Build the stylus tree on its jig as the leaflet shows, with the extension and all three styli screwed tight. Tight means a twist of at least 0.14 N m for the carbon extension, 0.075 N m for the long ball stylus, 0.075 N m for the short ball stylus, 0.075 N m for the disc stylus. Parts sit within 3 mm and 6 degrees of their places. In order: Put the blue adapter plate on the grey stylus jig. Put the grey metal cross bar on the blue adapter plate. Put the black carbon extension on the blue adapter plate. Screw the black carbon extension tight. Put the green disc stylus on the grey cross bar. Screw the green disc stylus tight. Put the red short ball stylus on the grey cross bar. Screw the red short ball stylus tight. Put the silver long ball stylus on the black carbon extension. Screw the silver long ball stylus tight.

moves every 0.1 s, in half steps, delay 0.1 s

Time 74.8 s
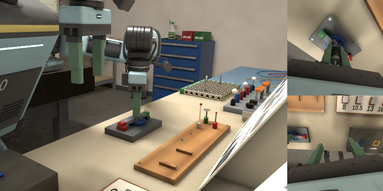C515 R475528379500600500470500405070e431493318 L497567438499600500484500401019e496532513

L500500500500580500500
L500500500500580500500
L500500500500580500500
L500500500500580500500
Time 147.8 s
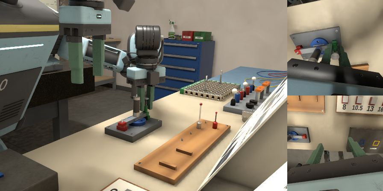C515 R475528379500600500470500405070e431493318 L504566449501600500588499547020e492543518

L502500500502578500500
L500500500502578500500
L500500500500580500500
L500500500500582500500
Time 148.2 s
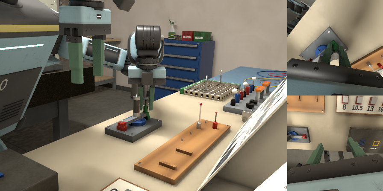C515 R475528379500600500470500405070e431493318 L504566449501600500599499489020e492541519

L500500500502580500500
L500500498502580500500
L500500498500580500500
L500500498500580500500
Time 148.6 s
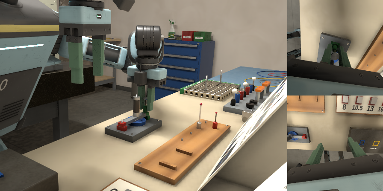C515 R475528379500600500470500405070e431493318 L504566449501600500576500435020e492539519

L500500500500580500500
L500500500500580500500
L500500500502580500500
L500500498502580500500
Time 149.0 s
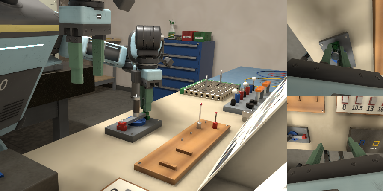C515 R475528379500600500470500405070e431493318 L504566449501600500526500403020e493538520

L500500498500580500500
L500500498500580500500
L500500500502580500500
L500500500500580500500
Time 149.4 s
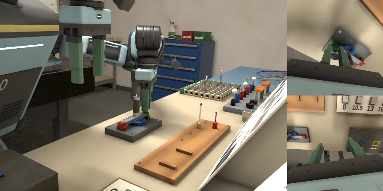C515 R475528379500600500470500405070e431493318 L504566448501600500474500403020e493537520

L500500500500578500500
L500500500500580500500
L500500500502568500500
L500500500502536500500
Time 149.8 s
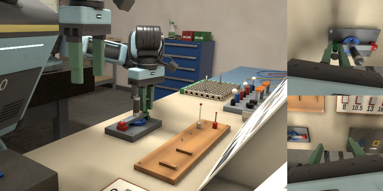C515 R475528379500600500470500405070e431493318 L504566448501600500422501438020e493535521

L500500500500510500500
hold
hold
L500500500500500500512
hold
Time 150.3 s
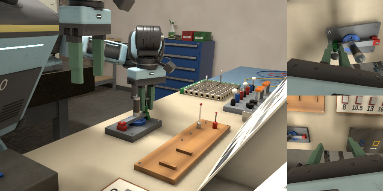C515 R475528379500600500470500405070e431493318 L504566448501600500419501442020e493535521

hold
hold
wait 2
L500500500500484500500
L500500500500446500500
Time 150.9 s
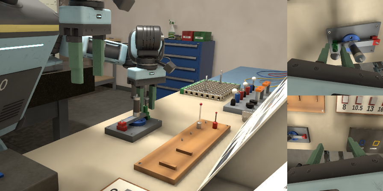C515 R475528379500600500470500405070e431493318 L504566448501600500419501442032e493535521

L498500500500414500500
L498500500498402500500
L500500500498400500500
L500500500500400500500
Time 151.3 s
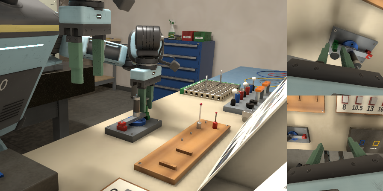C515 R475528379500600500470500405070e431493318 L504566448501600500469500405032e493538520

L500500500500400500500
L500500500500400500500
L500500500500400500500
L500500500500400500500
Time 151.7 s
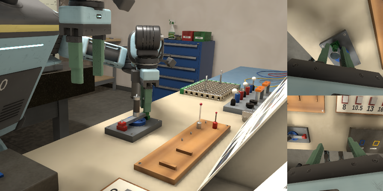C515 R475528379500600500470500405070e431493318 L504566448501600500542500409032e492540519

L500500500498400500500
L500500502498400500500
L498500502500400500500
L498500500500400500500
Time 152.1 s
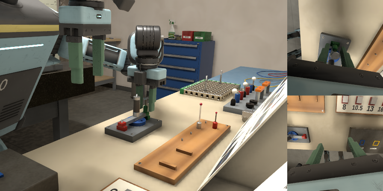C515 R475528379500600500470500405070e431493318 L504566449501600500593499462032e492543518

L500500498500400500500
L502500498500400500500
L502500500500400500500
L500500502498422500500
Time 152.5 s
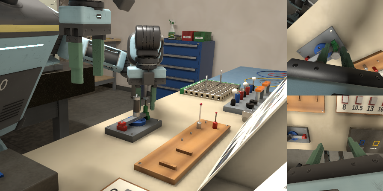C515 R475528379500600500470500405070e431493318 L504566448501600500594499535032e492543517

L500500502498462500500
hold
hold
hold
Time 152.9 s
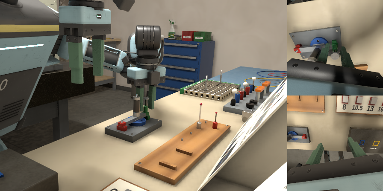C515 R475528379500600500470500405070e431493318 L504566449501600500581500558032e491544518

hold
L498500498500500500497
hold
L500500500500500500497
L500500500500500500497
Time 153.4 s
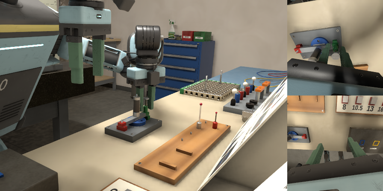C515 R475528379500600500470500405070e431493318 L504566448501600500581500558028e491544517

hold
L500500500500500500497
hold
L500500500500500500497
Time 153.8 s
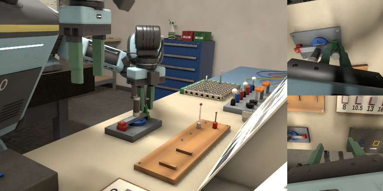C515 R475528379500600500470500405070e431493318 L504566448501600500581500558023e491544517

hold
L500500500500500500497
hold
L500500500500500500497
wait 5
L500500500502518500500
L500500500502550500500
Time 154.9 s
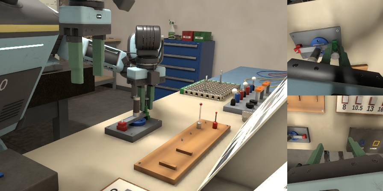C515 R475528379500600500470500405070e431493318 L504566449501600500582500557020e492543517

L500500500500572500500
L500500500500580500500
L500500500500580500500
L500500500502580500500
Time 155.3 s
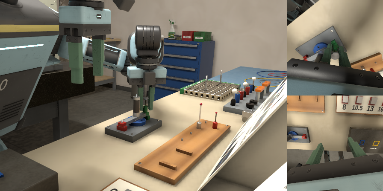C515 R475528379500600500470500405070e431493318 L504566449501600500600499508020e492542519

L500500500502580500500
L500500500500580500500
L500500500500580500500
L500500500500580500500
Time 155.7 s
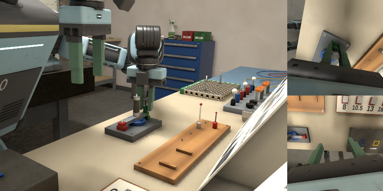C515 R475528379500600500470500405070e431493318 L504566449501600500587499451020e492540519

L500500500502580500500
L500500500502580500500
L500500500500580500500
L500500500500580500500
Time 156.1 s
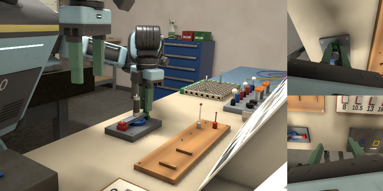C515 R475528379500600500470500405070e431493318 L504566449501600500544500410020e493538520

L500500500500580500500
L500500500502580500500
L500500500502580500500
L500500500500580500500
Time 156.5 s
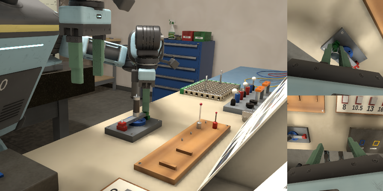C515 R475528379500600500470500405070e431493318 L504566448501600500486500401020e493537520

L500502500500580500500
L500500500502580500500
L500500500502580500500
L500500500500562500500
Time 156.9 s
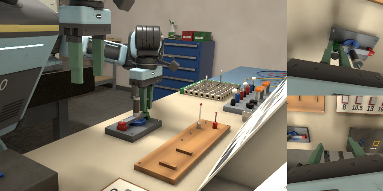C515 R475528379500600500470500405070e431493318 L504566448501600500432501426020e493536521

L500500500500530500500
hold
hold
L500500500500500500512
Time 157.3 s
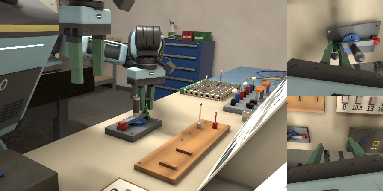C515 R475528379500600500470500405070e431493318 L504566448501600500419501442020e493535521

hold
hold
hold
hold
L500500500500478500500
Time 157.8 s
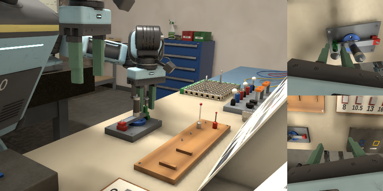C515 R475528379500600500470500405070e431493318 L504566448501600500419501442032e493535521

L500500500500438500500
L500500500500410500500
L500500500498402500500
L500500500498400500500
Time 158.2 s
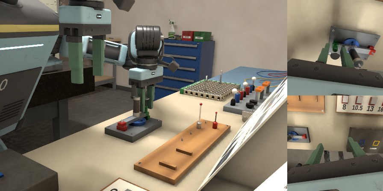C515 R475528379500600500470500405070e431493318 L504566448501600500455501411032e493537520

L500500500500400500500
L500500500500400500500
L500500500500400500500
L498500500500400500500
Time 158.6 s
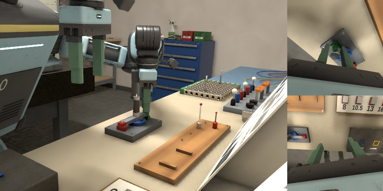C515 R475528379500600500470500405070e431493318 L504566449501600500528500404032e492540519

L500500500500398500500
L500500500500398500500
L500500500500400500500
L500500500498400500500
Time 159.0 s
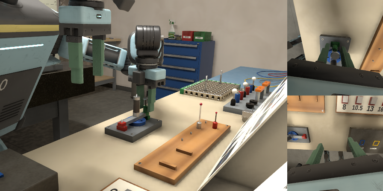C515 R475528379500600500470500405070e431493318 L504566449501600501586500449032e492542518

L500500500498400500500
L500500500500400500500
L500502500500400500500
L500500500500402500500
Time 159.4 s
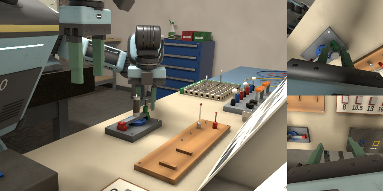C515 R475528379500600500470500405070e431493318 L504566449500600500598499521032e492544517

L500500500500428500500
L500500500500470500500
hold
hold
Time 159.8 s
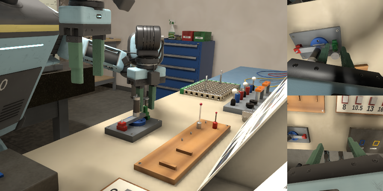C515 R475528379500600500470500405070e431493318 L504566449500600500581499558032e492544517

hold
L500500500500500500497
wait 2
L500500500500500500497
hold
